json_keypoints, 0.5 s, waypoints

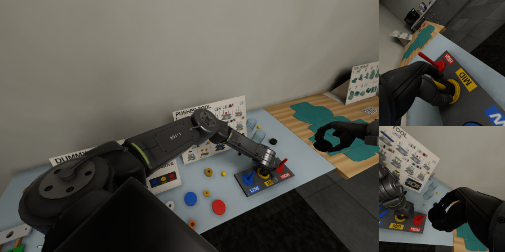R 572 -177 321, 0 0 -100, 82 57 0, 32, tips 12 16 104, 20 61 105, 5 60 105, -8 36 47, -18 35 43. L 565 -111 41, 0 0 -100, -82 57 0, 33, tips 13 -14 105, 20 -59 105, 6 -60 105, -8 -36 47, -18 -35 42. Base. Head 35 46. Camera 121 44 656, 57 40 -72, 57 -82 0
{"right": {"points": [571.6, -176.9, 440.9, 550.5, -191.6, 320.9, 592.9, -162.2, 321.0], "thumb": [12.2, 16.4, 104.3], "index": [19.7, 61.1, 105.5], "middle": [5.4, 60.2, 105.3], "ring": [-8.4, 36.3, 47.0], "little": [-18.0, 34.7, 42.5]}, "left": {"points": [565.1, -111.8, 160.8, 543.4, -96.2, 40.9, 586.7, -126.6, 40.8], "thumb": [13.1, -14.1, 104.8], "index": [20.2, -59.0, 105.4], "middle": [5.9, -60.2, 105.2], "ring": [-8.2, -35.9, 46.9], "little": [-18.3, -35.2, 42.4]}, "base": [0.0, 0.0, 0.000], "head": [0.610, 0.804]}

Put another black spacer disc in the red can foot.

{"right": {"points": [577.9, -176.0, 428.8, 563.0, -186.4, 308.8, 593.0, -165.6, 308.8], "thumb": [12.8, 26.5, 102.3], "index": [18.9, 55.2, 104.5], "middle": [5.4, 56.1, 104.2], "ring": [-8.6, 35.7, 46.6], "little": [-17.4, 33.9, 43.1]}, "left": {"points": [565.3, -112.3, 211.6, 536.5, -91.6, 91.7, 594.1, -132.1, 91.6], "thumb": [13.1, -5.9, 104.7], "index": [20.2, -70.8, 105.4], "middle": [5.9, -70.9, 105.1], "ring": [-8.2, -33.9, 49.9], "little": [-17.3, -33.2, 44.4]}, "base": [0.0, 0.1, 0.000]}
